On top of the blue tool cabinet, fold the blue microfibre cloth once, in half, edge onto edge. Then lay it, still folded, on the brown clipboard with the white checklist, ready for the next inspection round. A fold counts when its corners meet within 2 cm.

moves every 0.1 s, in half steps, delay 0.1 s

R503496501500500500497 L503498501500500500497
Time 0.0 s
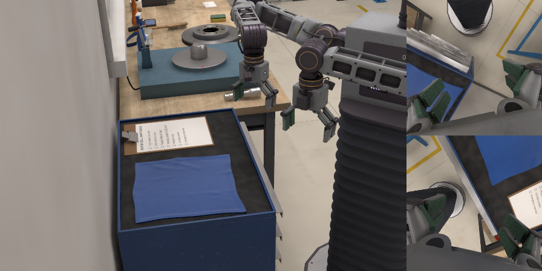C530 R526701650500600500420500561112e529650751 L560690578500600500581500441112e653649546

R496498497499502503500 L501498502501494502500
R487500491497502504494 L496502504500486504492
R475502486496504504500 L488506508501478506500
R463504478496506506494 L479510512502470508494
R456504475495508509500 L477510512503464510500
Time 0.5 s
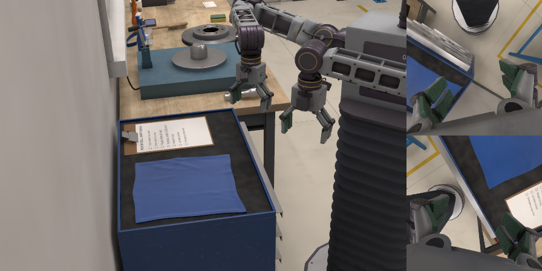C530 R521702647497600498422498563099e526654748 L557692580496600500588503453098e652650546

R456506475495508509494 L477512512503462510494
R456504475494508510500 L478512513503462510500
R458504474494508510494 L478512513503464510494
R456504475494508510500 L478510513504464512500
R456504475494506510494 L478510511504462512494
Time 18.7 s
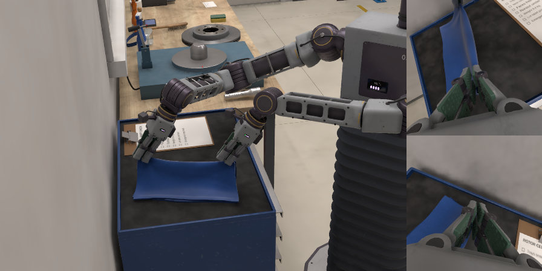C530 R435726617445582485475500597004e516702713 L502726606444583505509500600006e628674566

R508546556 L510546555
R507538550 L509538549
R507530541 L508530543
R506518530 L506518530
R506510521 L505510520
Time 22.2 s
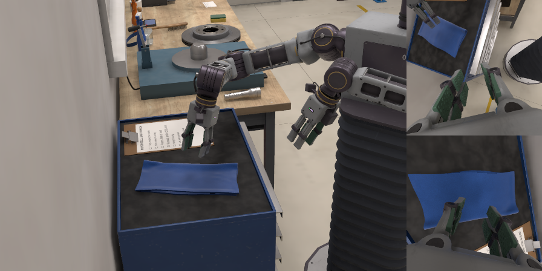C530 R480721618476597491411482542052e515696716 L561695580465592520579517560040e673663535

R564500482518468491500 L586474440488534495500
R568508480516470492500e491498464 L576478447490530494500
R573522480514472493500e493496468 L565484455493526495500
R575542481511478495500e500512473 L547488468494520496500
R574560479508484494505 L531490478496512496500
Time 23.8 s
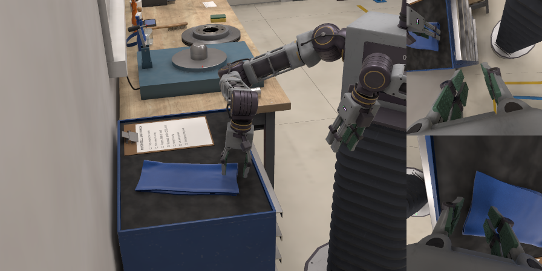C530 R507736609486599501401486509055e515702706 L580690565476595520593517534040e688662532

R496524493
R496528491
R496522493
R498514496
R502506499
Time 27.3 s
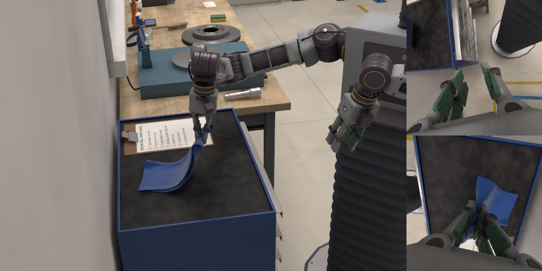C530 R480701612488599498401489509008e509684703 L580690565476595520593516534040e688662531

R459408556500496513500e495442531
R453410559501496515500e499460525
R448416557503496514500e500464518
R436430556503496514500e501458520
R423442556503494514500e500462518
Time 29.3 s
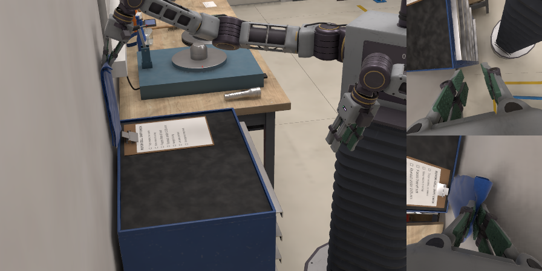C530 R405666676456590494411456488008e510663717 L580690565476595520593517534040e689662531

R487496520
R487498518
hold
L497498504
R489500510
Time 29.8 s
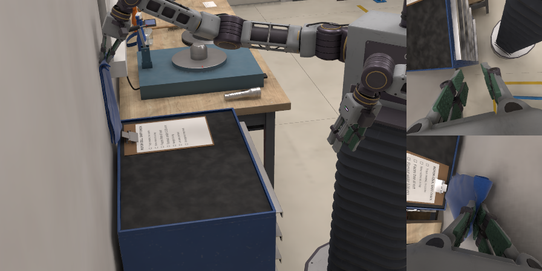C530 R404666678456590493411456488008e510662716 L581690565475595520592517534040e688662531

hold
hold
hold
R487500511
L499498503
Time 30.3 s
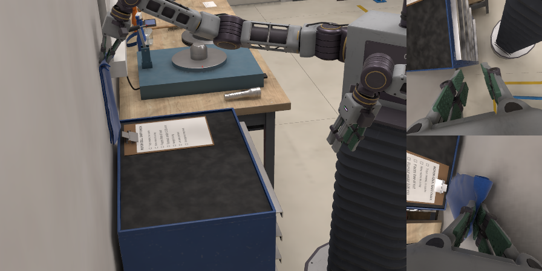C530 R404666678457590493411456488008e510662716 L581690565475595520593517534040e688662531

hold
hold
hold
hold
hold
R500502513
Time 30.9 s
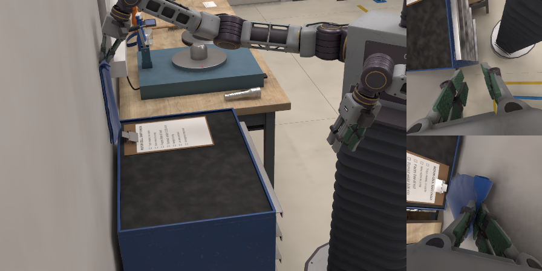C530 R404666678457590493411456488008e510662716 L581690565475595520592517534040e688662531

R514502515
R536510514
R557514507
R571530507498498496500 L509496500
R573546504497498490500 L510496497
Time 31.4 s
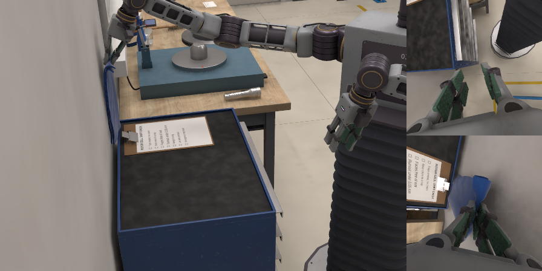C530 R410669681454589494412454488008e515666731 L579690566476595520593516534040e689662531

R572554507498498483500
R573556508497498477500
R571556514498498474500
R570560515501498475500e520502530
R569562513503498479500e517502530
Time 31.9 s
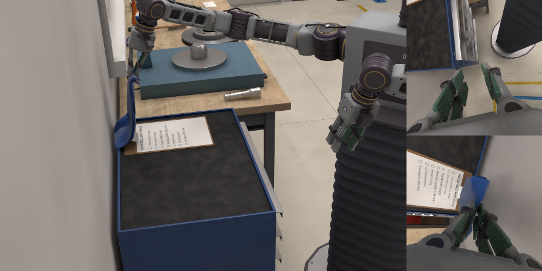C530 R428684683469595492406468488008e523664745 L580690565476595520593516534040e688662531

R569564508504500480500e519502529
R568558507505500482500e519496524 L506494499
R569560508505500482500e519494524
R568564511505500482500e518496522
R565562510503500483500
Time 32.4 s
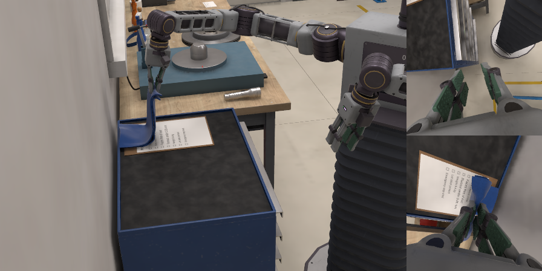C530 R445701685483599496402483487008e529663754 L580690565476595520592517534040e689663531

R567562509504500485500
R567560509503500487500
R567560509502500490500
R567560509501500493500
R565560510503500492500
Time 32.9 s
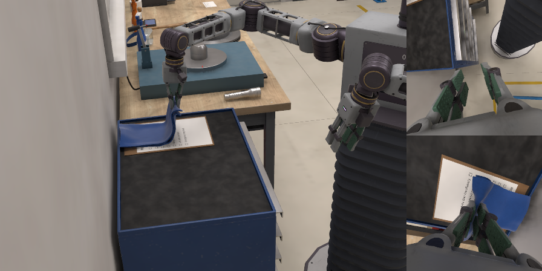C530 R461718687493600498401493486008e537660761 L580690566476595520593516534040e688663531

R565558510503500492500
R565560510502500490500
R563558511501500493500
R555550508
R546542506
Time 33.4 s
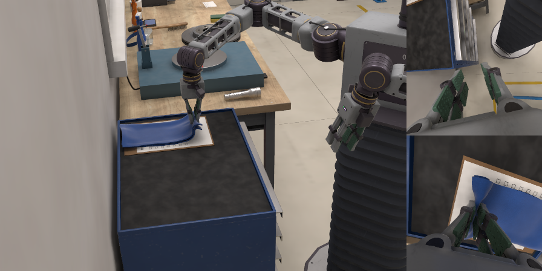C530 R477734690499600500401499487008e542657765 L580690565476595520593516534040e688663531

R533530504499498498500
R522520505
R513508503e496506497
Re497510499
hold
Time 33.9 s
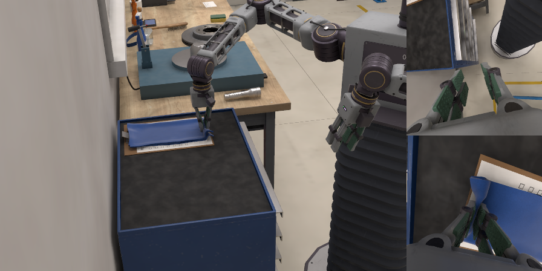C530 R483741691499600500401499486008e544657766 L580690565476595520593517534040e688663531

R504498500501500497500
hold
R503498501
R503498501500500500522
hold
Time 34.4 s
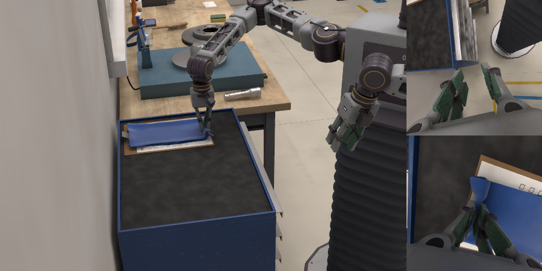C530 R483741691500600500401500486010e544657766 L580690565476595520593517534040e688663531

hold
hold
R503496501500500500516
R503488501
R503478501
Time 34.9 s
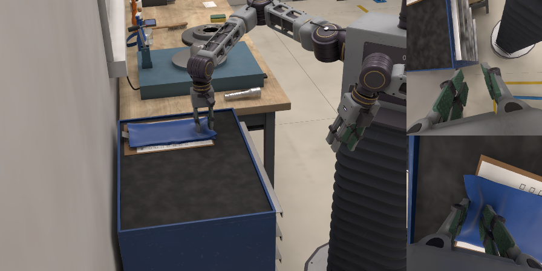C530 R483741691500600500401500486045e544657766 L580690565476595520593517534040e688663531

R503462501
R503444501
R503424501
R502410499501500502500
R502402499
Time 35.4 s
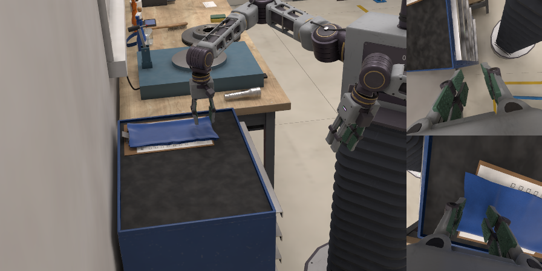C530 R483728691500600500401500486046e546656768 L580690565476595520593517534040e688663531

R501400502
R501410502e491510495
R503422501
R502440499
R503458501
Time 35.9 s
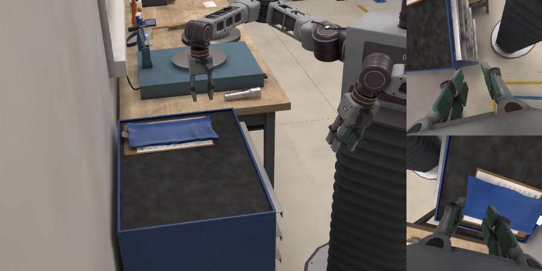C530 R483706691500600500401500486046e546657768 L580690565476595520593517534040e688663531

R503476501
hold
hold
hold
hold
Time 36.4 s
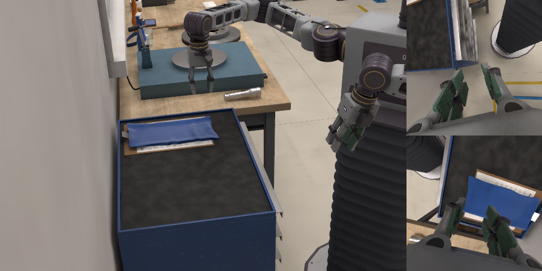C530 R483702691500600500401500486046e546657768 L580690565476595520593517534040e688663531

hold
hold
hold
hold
hold
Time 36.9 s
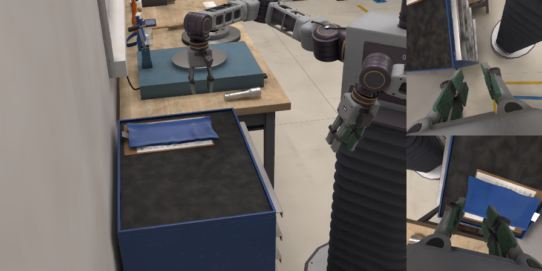C530 R483702691500600500401500486046e546657768 L580690565476595520593517534040e688663531

done
